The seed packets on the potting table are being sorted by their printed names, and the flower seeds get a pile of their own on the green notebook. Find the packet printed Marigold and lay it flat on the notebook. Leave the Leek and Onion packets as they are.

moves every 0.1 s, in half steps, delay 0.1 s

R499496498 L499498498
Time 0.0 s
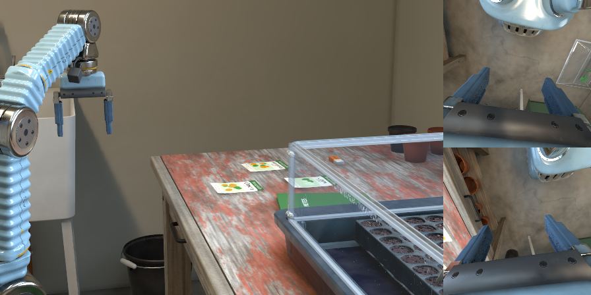C514 R424589645501600501402501478094e400572581 L336597639500600501402500480094e293573582

R508498506504504499500
R521500518509512495500
R542504534514520493500
R558506550518526490500
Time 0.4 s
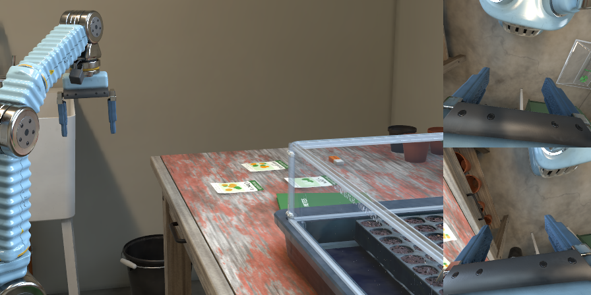C514 R427589648503600505402504483094e401572582 L336597639500600500402500480094e293573582

R572510560519530489500
R576512565521532488500
R581514567523532488500
R581516567523530486500
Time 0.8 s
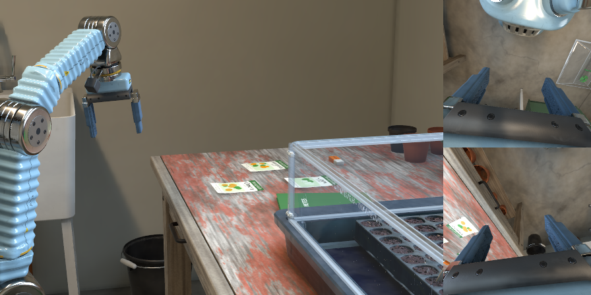C514 R442592661513598516401512506094e405572587 L336597639500600500402500480094e293573582

R579516568521530486500
R580516570521530488500e529508534
R580518570523530488500e533510533
R579518568523530488500e540512528
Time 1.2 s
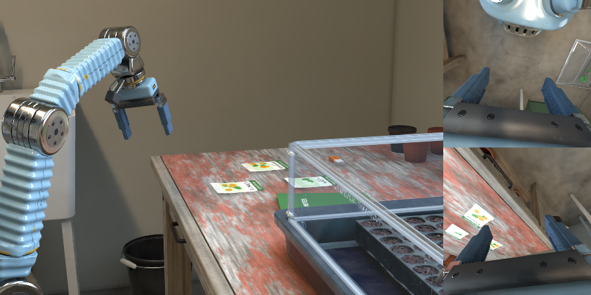C514 R459596676525593525406517529094e412574594 L336597639500600500402500480094e293573582

R579520568523530486500
R579520568523532486500
R579520568523532486500
R578520566523530488500
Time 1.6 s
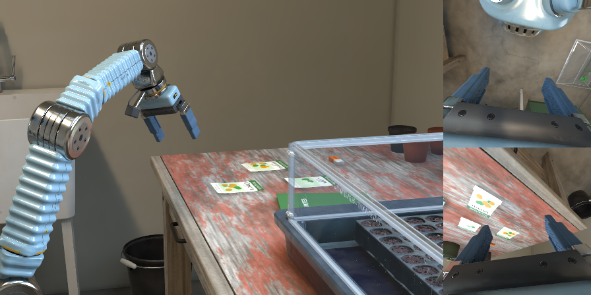C514 R476601689539586531416519551094e422577600 L336597639500600500402500480094e293573582

R578524564523530488500
R578526564523530488500
R579528563521530486500
R579528561521530486500
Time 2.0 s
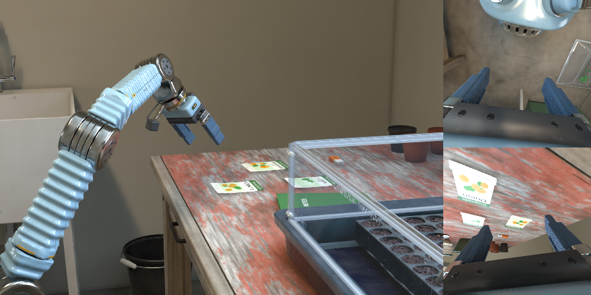C514 R492607703553578534431516571094e434584608 L336597639500600500402500480094e293573582

R578530560523530486500
R577530558523530486500
R576532554523530486500
R575532550523530486500
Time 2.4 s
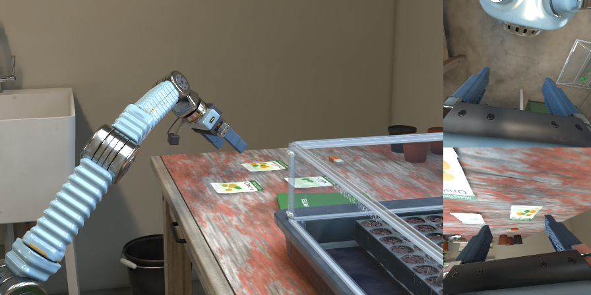C514 R509614715566568531449510586094e442594621 L336597639500600501402500480094e293573582

R566528543519528487500
R554524534516522490500
R540518524510512492500
R528512513505506496500 L499496496
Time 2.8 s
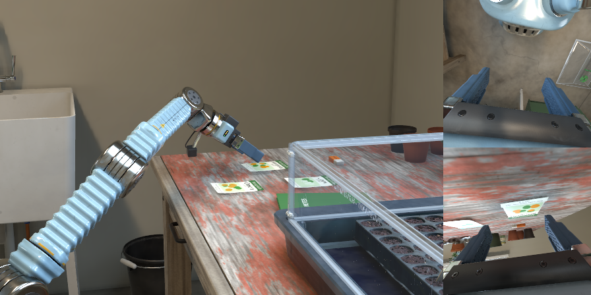C514 R522621723575560526466502594094e445607635 L336597639500600500402500480094e293573582

R513504506
R503500503
hold
hold
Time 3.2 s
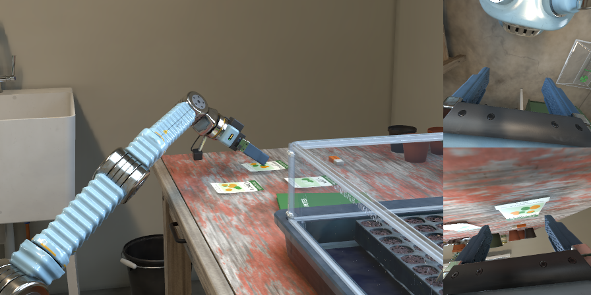C514 R525622725576559526467502594094e445612640 L336597639500600500402500480094e293573582

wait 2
R499494496
R498492494
R498492494
hold
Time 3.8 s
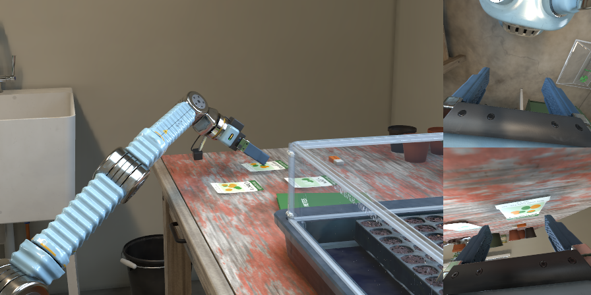C514 R525622724576559526467502594094e445611640 L336597639500600500402500480094e293573582

hold
R497496499
R499498503
R498502505
R498504507
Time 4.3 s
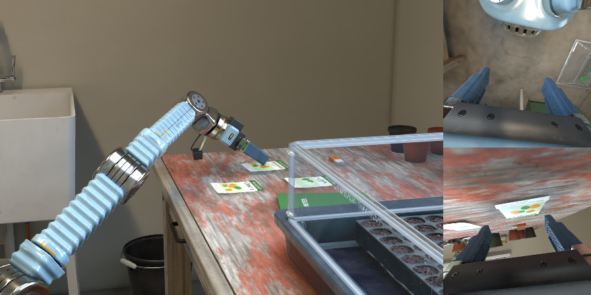C514 R525622725576559526467502594094e445612640 L336597639500600500402500480094e293573582

R498504507
R498504507
R498504507
R498504507
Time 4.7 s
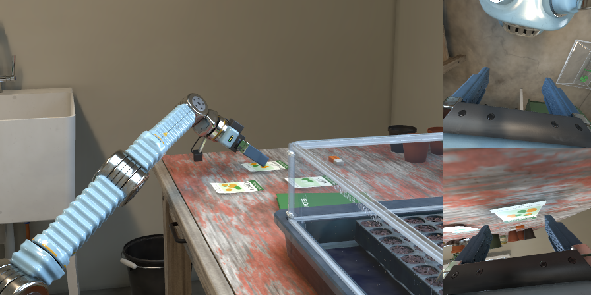C514 R525624727576559526467502594094e444614642 L336597639500600500402500480094e293573582

R500504506
R499504504
R499506503
R498506501
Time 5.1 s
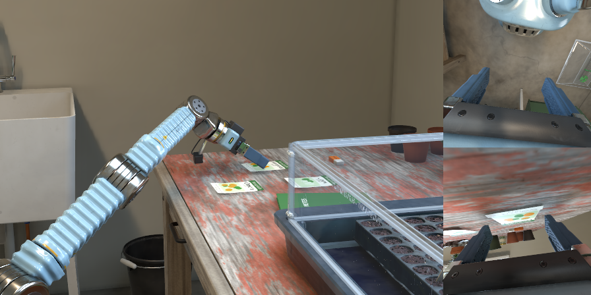C514 R525626728576559526467502594094e444616645 L336597639500600500402500480094e293573582

R497506499
R497508497
R499508496
R501508497
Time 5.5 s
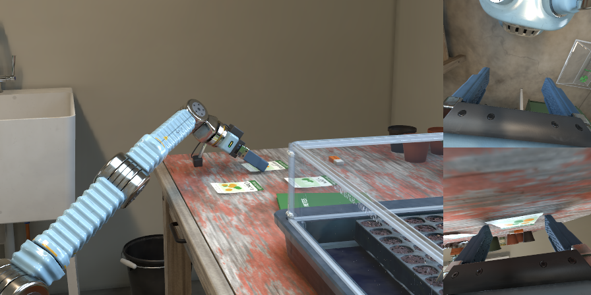C514 R525628729577559526467502594094e445615643 L336597639500600500402500480094e293573582

R499508498
R499496498
hold
hold
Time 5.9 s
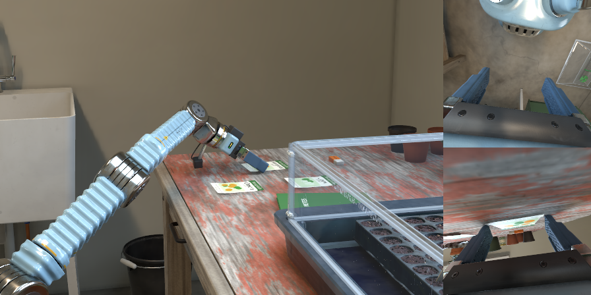C514 R525628729577559526467502594094e445615643 L336597639500600500402500480094e293573582

hold
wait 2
R499496496500500500490
R497496497500500500486
hold
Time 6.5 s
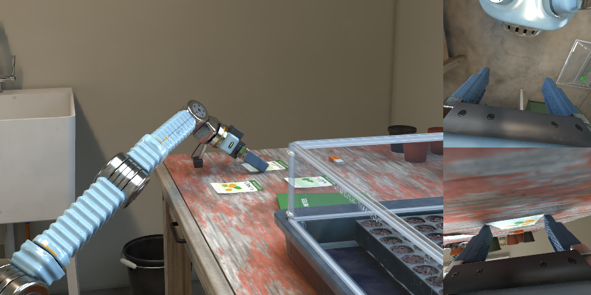C514 R525628729576559526467502594086e445615643 L336597639500600500402500480094e293573582

R495496498500500500496
R495496498
R494496496500500500497
hold
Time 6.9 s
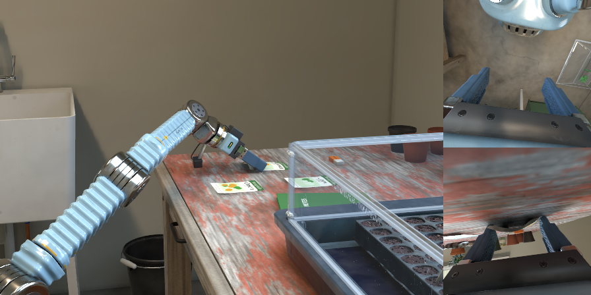C514 R525628728577559526467502594076e445614642 L336597639500600500402500480094e293573582

R497496497
R495496498
R494494496
R494484494
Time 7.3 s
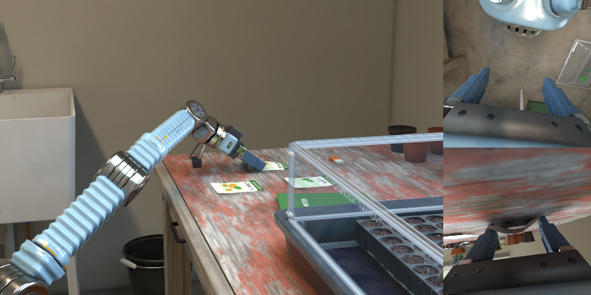C514 R524628728577559525467502594073e445614642 L336597639500600500402500480094e293573582

R491468493
R485446486
R476428479
R471420472
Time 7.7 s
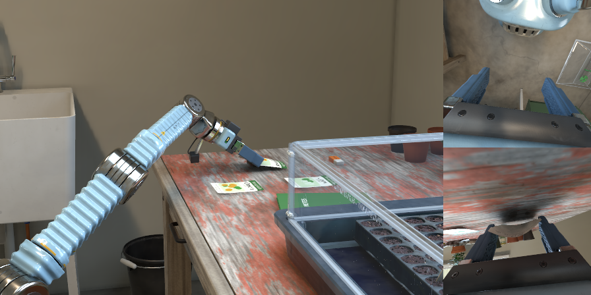C514 R522623727576559526467502594073e444612641 L336597639500600500402500480094e293573582

R471426472
R483452481
hold
R497496499
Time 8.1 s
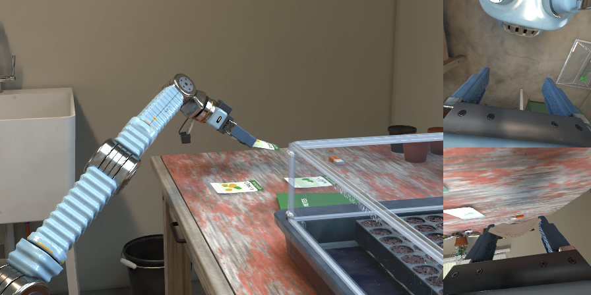C514 R517610722577559526467502594073e441606639 L336597639500600500402500480094e293573582

hold
hold
R505492479500502500500
R515486459500504500500
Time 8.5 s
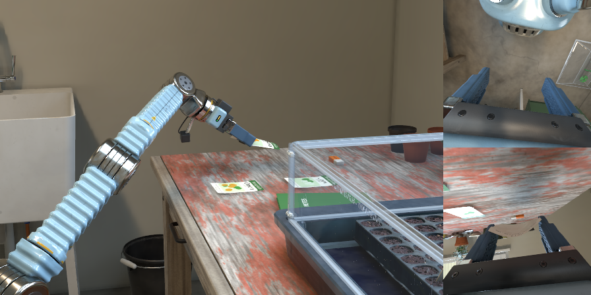C514 R517610722576559525467502594073e440606639 L336597639500600500402500480094e293573582

R527480433502508499500
R535480418500508500500
R540482403500510500500
R542482396501510502500
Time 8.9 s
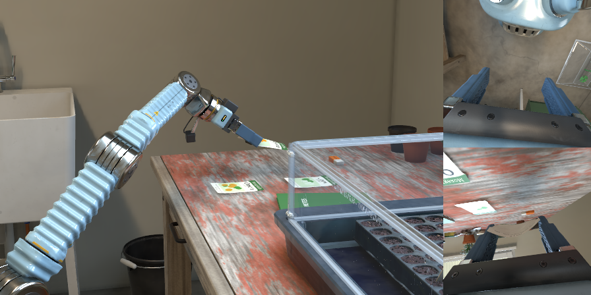C514 R522607711578559522471502596073e443599628 L336597639500600500402500480094e293573582

R543484394501510502500e502464427
R543486392500508500500e496468434
R543488394500510500500e489472445
R544490396498510501500e486476454
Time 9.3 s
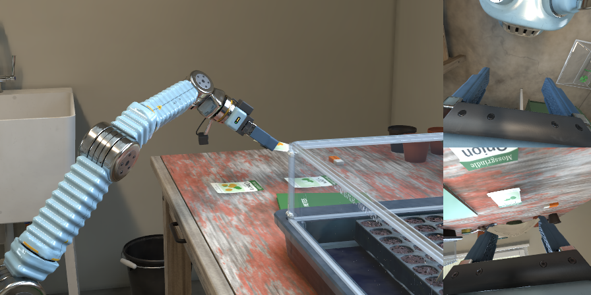C514 R532605690579559517478502597073e442591613 L336597639500600500402500480094e293573582

R546494395499510503500
R545498393501510502500
R543502394500510500500
R544508396500510500500
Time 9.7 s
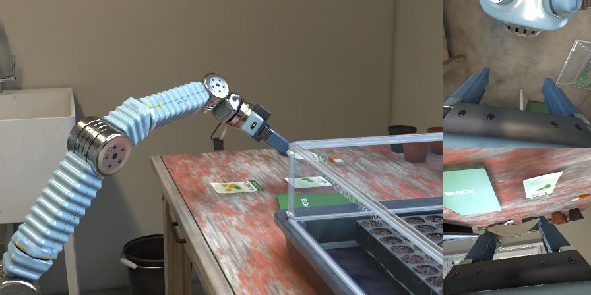C514 R541604669579560512484502599073e439586604 L336597639500600500402500480094e293573582

R541522401500510500500
R537536411500510500500
R524550436
R514560461500506500500
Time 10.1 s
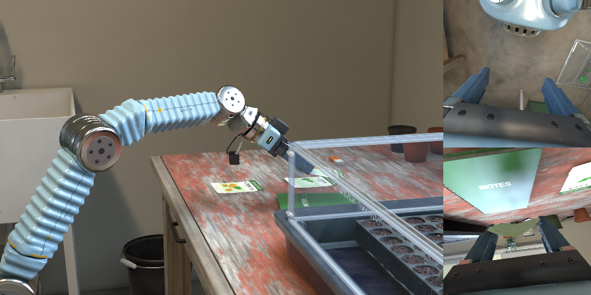C514 R550609649580559506491502600073e436583600 L336597639500600500402500480094e293573582

R504556482
R499546492
R499532496
R499520498
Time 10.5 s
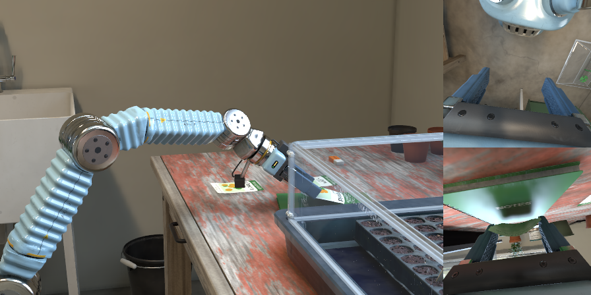C514 R552621644580559504494502600073e436583599 L336597639500600500402500480094e293573582

R499508498
hold
hold
R497496499
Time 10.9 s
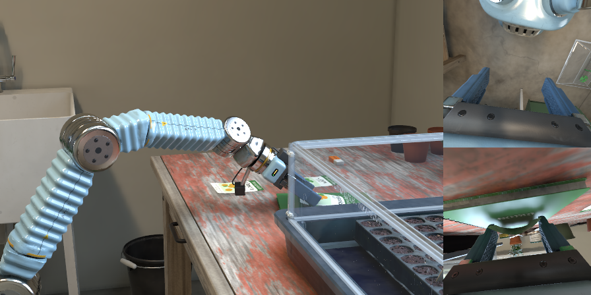C514 R552625643580559504494502600073e436583599 L336597639500600500402500480094e293573582

hold
R499496498500500500521
R499496498
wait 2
R495488498
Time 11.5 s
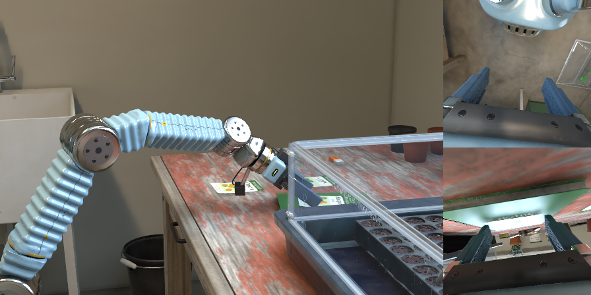C514 R552625644580560504494502600094e436583599 L336597639500600500402500480094e293573582

R490478497
R482462498
R471450497
R458440496
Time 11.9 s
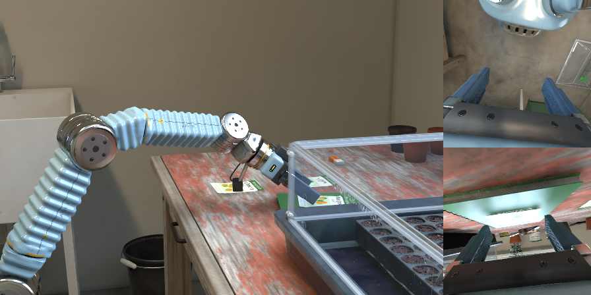C514 R551621643580559504494502600094e434582599 L336597639500600500402500480094e293573582

R447434493
R440434493
R436438493
R440446493e448484497
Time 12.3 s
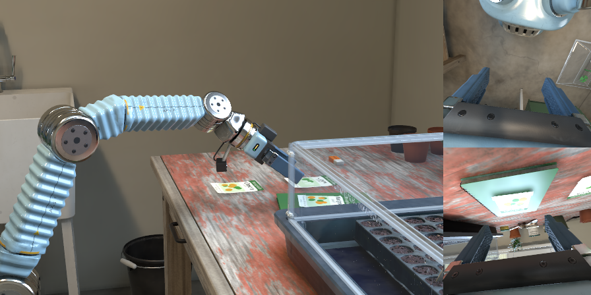C514 R541609643581559504494502600094e425578597 L336597639500600500402500480094e293573582

R456458494e460488501
R473476497
R489488498
hold
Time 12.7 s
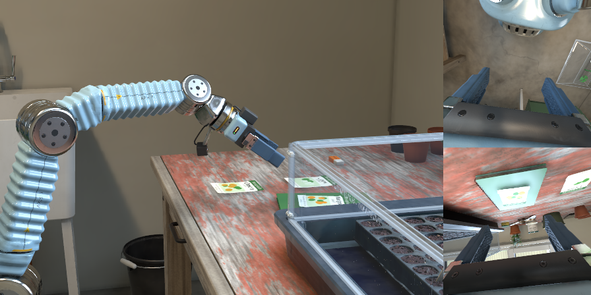C514 R531601642580559504494502600094e416575596 L336597639500600500402500480094e293573582

hold
hold
hold
hold
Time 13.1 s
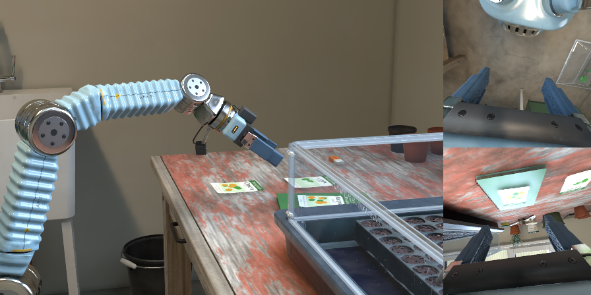C514 R531601642580559504494502600094e416575596 L336597639500600500402500480094e293573582

hold
hold
hold
hold
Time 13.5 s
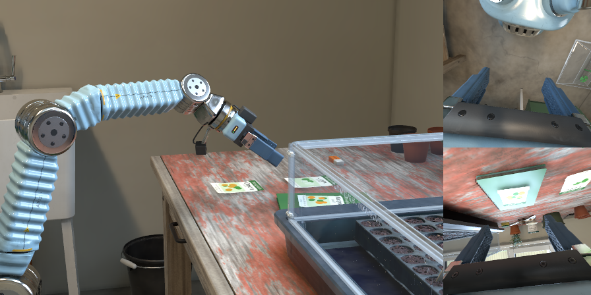C514 R531601642580560504494502600094e416575596 L336597639500600500402500480094e293573582

done
